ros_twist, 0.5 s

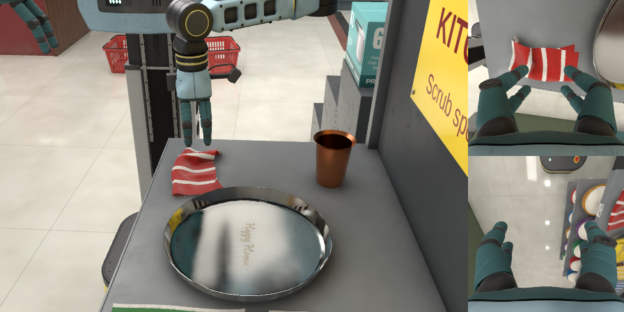R 422 -161 260, 0 0 -100, 0 100 0, 112, tips 19 -66 131, 19 66 131, -19 66 131, -19 -66 131. L 457 189 98, -1 2 -100, 98 20 0, 52, tips 19 34 131, 19 -34 131, -19 -34 131, -19 33 131. Camera 1264 315 507, -87 -5 -50, -6 100 0

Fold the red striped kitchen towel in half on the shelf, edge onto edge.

right_twist: {linear: {x: 0.000, y: 0.000, z: 0.000}, angular: {x: 0.00, y: 0.00, z: 0.00}}
right_gripper: {position: 0.112}
right_thumb: {thumb_x: 0.000, thumb_y: 0.000, thumb_z: 0.000}
right_index: {index_x: 0.000, index_y: 0.000, index_z: 0.000}
right_middle: {middle_x: 0.000, middle_y: 0.000, middle_z: 0.000}
right_ring: {ring_x: 0.000, ring_y: 0.000, ring_z: 0.000}
left_twist: {linear: {x: 0.016, y: 0.091, z: -0.107}, angular: {x: 0.13, y: 0.03, z: 0.15}}
left_gripper: {position: 0.055}
left_thumb: {thumb_x: 0.000, thumb_y: 0.000, thumb_z: 0.000}
left_index: {index_x: 0.000, index_y: 0.000, index_z: 0.000}
left_middle: {middle_x: 0.000, middle_y: 0.000, middle_z: 0.000}
left_ring: {ring_x: 0.000, ring_y: 0.000, ring_z: 0.000}
